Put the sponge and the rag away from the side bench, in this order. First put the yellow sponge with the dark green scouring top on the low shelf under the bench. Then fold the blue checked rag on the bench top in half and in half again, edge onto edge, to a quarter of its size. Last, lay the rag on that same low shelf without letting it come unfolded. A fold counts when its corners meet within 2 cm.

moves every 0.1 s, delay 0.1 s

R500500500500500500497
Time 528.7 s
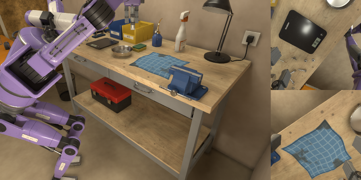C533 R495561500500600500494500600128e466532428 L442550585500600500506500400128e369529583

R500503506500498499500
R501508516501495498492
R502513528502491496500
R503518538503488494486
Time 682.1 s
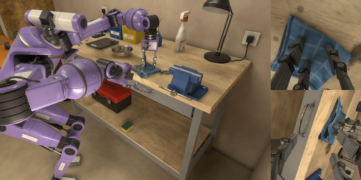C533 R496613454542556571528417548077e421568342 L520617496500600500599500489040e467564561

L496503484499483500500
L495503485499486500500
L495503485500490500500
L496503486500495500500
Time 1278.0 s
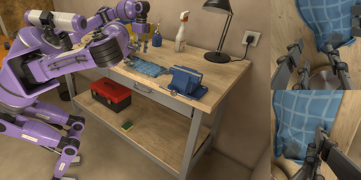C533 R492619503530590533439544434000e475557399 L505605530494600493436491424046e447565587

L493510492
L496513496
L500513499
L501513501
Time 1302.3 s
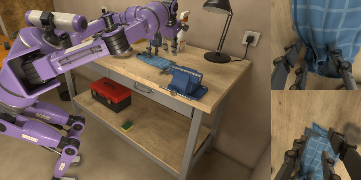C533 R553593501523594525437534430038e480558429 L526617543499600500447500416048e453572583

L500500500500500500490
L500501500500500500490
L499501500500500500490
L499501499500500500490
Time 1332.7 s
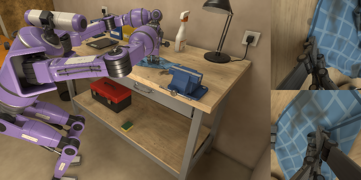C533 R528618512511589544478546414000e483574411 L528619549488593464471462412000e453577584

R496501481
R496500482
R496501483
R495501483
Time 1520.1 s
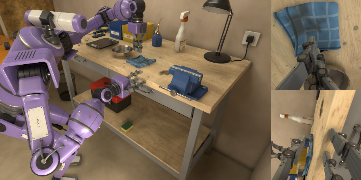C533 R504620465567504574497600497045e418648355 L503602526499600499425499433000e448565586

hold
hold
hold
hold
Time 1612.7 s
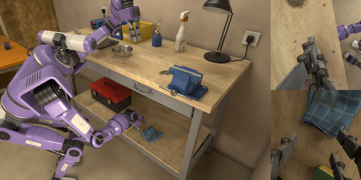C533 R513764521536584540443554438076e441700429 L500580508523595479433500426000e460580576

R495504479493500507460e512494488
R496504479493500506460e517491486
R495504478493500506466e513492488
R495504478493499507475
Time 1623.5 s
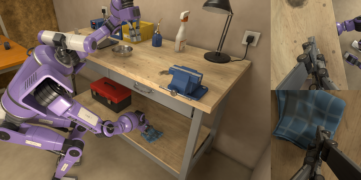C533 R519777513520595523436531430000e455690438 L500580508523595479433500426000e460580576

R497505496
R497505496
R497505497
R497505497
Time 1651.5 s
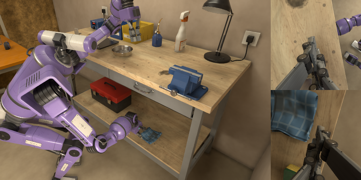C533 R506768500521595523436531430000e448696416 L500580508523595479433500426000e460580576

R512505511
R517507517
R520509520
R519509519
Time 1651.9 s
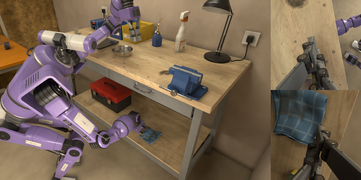C533 R511771506520595523435531430000e451694422 L500580508523595479433500426000e460580576

R515509514
R508509507
R501509502
R499509499
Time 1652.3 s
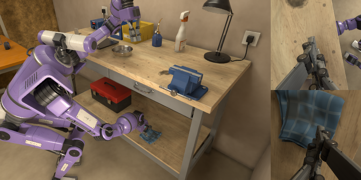C533 R517775511520595523435531430000e454691433 L500580508523595479433500426000e460580576

R498508498
R497505497
R496502496
R497501495
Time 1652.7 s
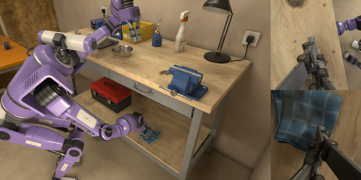C533 R516778510521595523436531430000e453692433 L500580508523595479433500426000e460580576

R497501495
R497500496
R496499497
R497500497
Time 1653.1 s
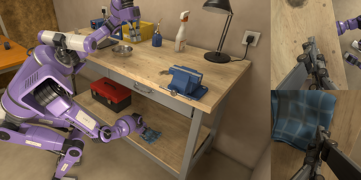C533 R514778508521595523436531430000e452693431 L500580508523595479433500426000e460580576

R498501497
hold
R499500499
hold
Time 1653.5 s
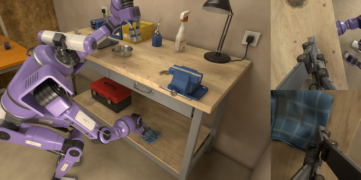C533 R513778507521595523436531430000e452694429 L500580508523595479433500426000e460580576

R500500500
hold
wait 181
R500490500502498498500
R500481500503496495500
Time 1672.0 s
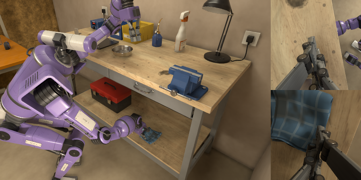C533 R513778507521595523436531430000e451694429 L500580508523595479433500426000e460580576

R501483500502492493500
R501489501499487492500 L500500500
R502494501498484491500
R502495501498484491500
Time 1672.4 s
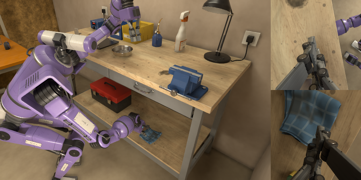C533 R514771507528592528451539422000e451694422 L500580508523595479433500426000e460580576

R501496501497484492500
R502497501497484492500
R502498501497484492500e509493492
R501497501497484492500
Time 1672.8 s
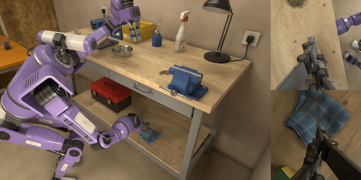C533 R514770507532589532477540411000e453692418 L500580508523595479433500426000e460580576

R501497501496484492500
R501498501496484492500
R502498501496484492500
R501499501495484493500
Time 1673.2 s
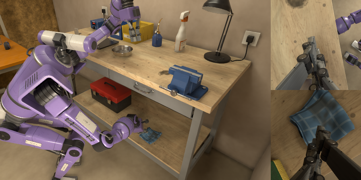C533 R515768508535587535505535406000e456689415 L500580508523595479433500426000e460580576

R502499502495485493500
R502498502494485492500
R501499502494485492500
R501499502493485493500
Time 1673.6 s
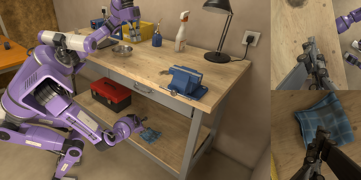C533 R516768509537586536531525408000e460687415 L500580508523595479433500426000e460580576

R502499502493485492500
R502500503493486492500e510490504
R501500503492486493500
R502499503491486493500
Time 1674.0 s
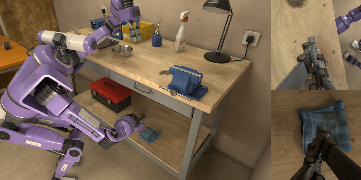C533 R517768510540585535553510416000e463683416 L500580508523595479433500426000e460580576

R501501503491486492500
R502501503491486492500
R502500504490487493500
R501501504490487493500
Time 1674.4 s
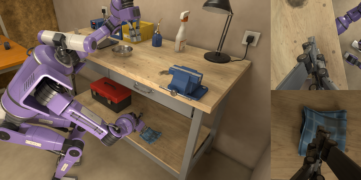C533 R517768511543585532570491429000e467680419 L500580508523595479433500426000e460580576

R501501504490487492500
R502501503490487493500
R502500504490487494500
R501501504489487494500
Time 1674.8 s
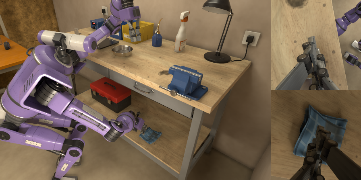C533 R518768513546584527581473448000e470677423 L500580508523595479433500426000e460580576

R501501504489487494500
R502501504489487494500
R502500504489487494500
R501501504489487495500
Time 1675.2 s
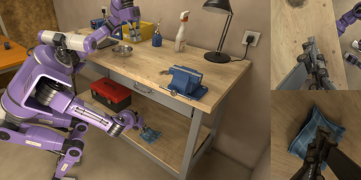C533 R519769515549584523586458471000e472674429 L500580508523595479433500426000e460580576

R502501505488487495500e507490517
R502501505488487495500e506490518
R502500505488487496500
R501500504488488496500
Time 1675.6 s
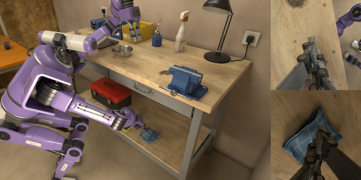C533 R519769517552584518585448497000e474671436 L500580508523595479433500426000e460580576

R501501504487488496500
R502501505487487496500
R501500505487487496500
R501500505487488496500
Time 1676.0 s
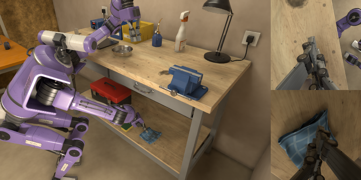C533 R520770519554583512580445524000e475668444 L500580508523595479433500426000e460580576

R501501505488488497500
R502501505488488497500
R502500504487488496500
R501500505487488496500
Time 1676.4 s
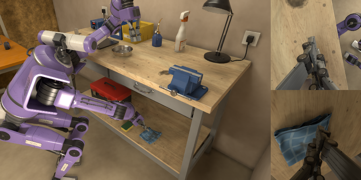C533 R521770521557582507570447549000e474666451 L500580508523595479433500426000e460580576

R501501504490490497500
R501500503493493498500
R501500502496496499500
hold
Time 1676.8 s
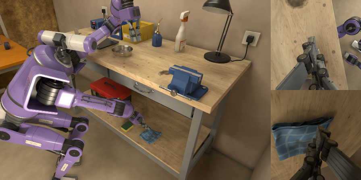C533 R521770522560580503560453565000e472666457 L500580508523595479433500426000e460580576

hold
hold
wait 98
Le493492503
Le487486506
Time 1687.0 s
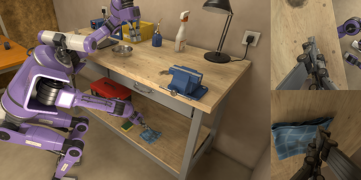C533 R521770523560580503560453565000e471666458 L500580508523595479433500426000e460580576

Le486485506
L500500500500500500500e486485505
Le489489504
hold
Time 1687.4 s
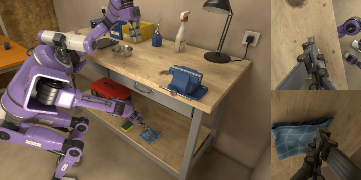C533 R521770522560580503560453565000e471666458 L500580508523595479433500426000e454574579

hold
L500500500
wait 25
R500499500 L500499500
R500498500e506499498 Le502502498
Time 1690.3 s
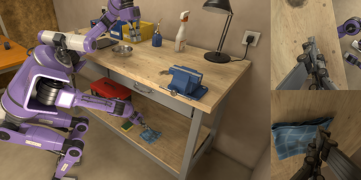C533 R521770523560580503560453565000e471666458 L500580508523595479433500426000e453573579

Re512502495 L500499500e504506496
Re515505494 Le506509494
R500500500e514505494 L500500500e506509494
R500500500e512505495 Le505508495
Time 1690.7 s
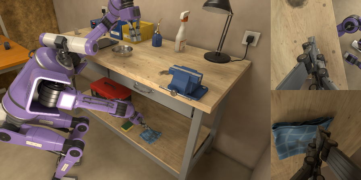C533 R521770523560580503560453565000e476667456 L500580508523595479433500426000e455575578

R500501500e508504497 L499500500
hold
R501500500
hold
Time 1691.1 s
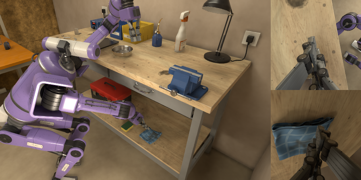C533 R521770522560580503560453565000e479668455 L500580508523595479433500426000e456577576

hold
L501501500
hold
hold
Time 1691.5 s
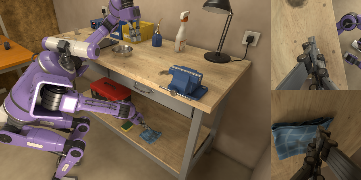C533 R521770522560580503560453565000e479668455 L500580508523595479433500426000e456577576

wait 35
R499500503502498503500
R497500507505496507500
R496500510507494510500
R493501512509493512500
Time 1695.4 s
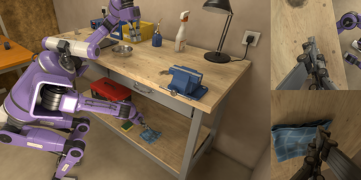C533 R521770524556583508560454565000e480667453 L500580508523595479433500426000e456577576

R493501513510492513500
R493502513510492514500
R493501513509492514500
R494501513509492513500
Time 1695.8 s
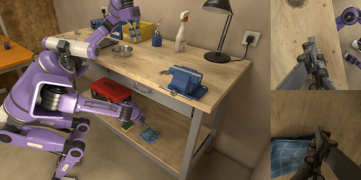C533 R518771530537590525561456566000e483665447 L500580508523595479433500426000e456577576

R493501514510491513500
R494503513510492513500
R496505510508494510500
R497508507505497506500
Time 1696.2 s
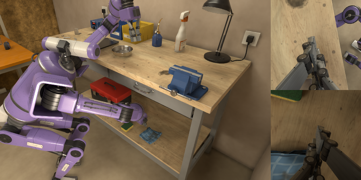C533 R515772535515590541561459568000e483666446 L500580508523595479433500426000e456577576

R499511504
R500511502
R501511501
R501511502500499500500
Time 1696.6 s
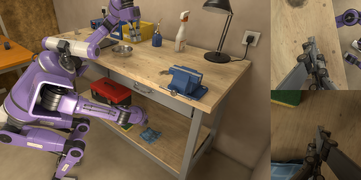C533 R514776538509589545562460567000e479672448 L500580508523595479433500426000e456577576

R500509501
R500506501
R501504500
hold
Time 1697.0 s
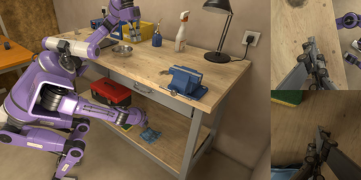C533 R515779538508589545561460568000e476675450 L500580508523595479433500426000e456577576

R500500500
hold
hold
hold
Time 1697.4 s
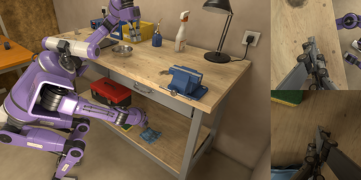C533 R515780538508589545561460568000e476676451 L500580508523595479433500426000e456577576

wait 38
R501500499
R502500499
R503500498
R503500498
R504500497
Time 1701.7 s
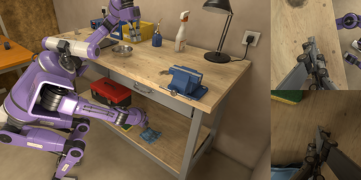C533 R515780538508589545561460568000e476676450 L500580508523595479433500426000e456577576

R504500498
R504500498
R503499498
R503499498
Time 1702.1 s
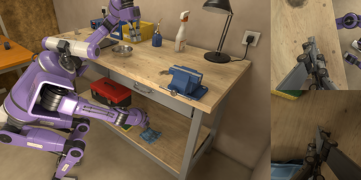C533 R517780537508589545561460568000e476676450 L500580508523595479433500426000e456577576

R503500499
R501501499
R500502499
R501502500
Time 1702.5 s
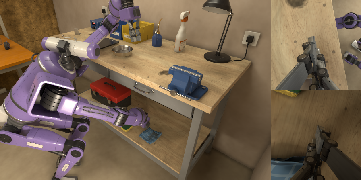C533 R518780536508589545561460568000e476676450 L500580508523595479433500426000e456577576

R500503500
hold
R500503500
hold
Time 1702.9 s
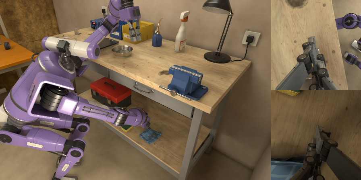C533 R518780536509589545561459568000e475677450 L500580508523595479433500426000e456577576

hold
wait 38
R499502500
R499502501
R500502502
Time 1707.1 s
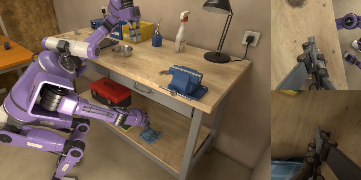C533 R518780536509589545561459568000e475677451 L500580508523595479433500426000e456577576

R500502502
R499502502
R499502503
R499502503
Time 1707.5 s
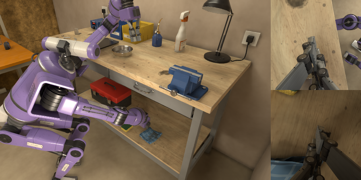C533 R519780537509589545561459568000e474677452 L500580508523595479433500426000e456577576

R499502503
hold
R499501502
hold
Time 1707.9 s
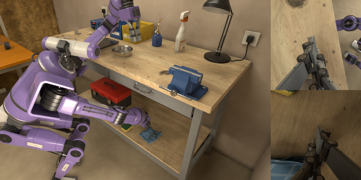C533 R519780538509589545561459568000e474677454 L500580508523595479433500426000e456577576

hold
hold
hold
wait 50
R499498501
